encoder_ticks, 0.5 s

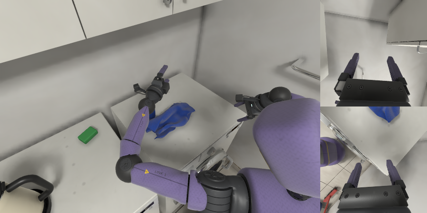R joints 101 32 -78 99 -90 73 -34, 422 2 168, 28 44 -85, 92 13 37, 60. L joints 55 84 -37 97 -25 7 26, 480 333 305, 94 -30 16, -14 8 99, 68. Torso joints 313. Camera -95 271 707, 69 11 -72, 13 -99 -3
3193,2411,1164,3174,1023,2875,1656,60,2677,3009,1623,3154,1762,2132,2342,68,313

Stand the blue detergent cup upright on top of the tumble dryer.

3145,2491,1191,3248,983,2790,1892,60,2894,2947,1356,3114,1166,2441,2554,68,313
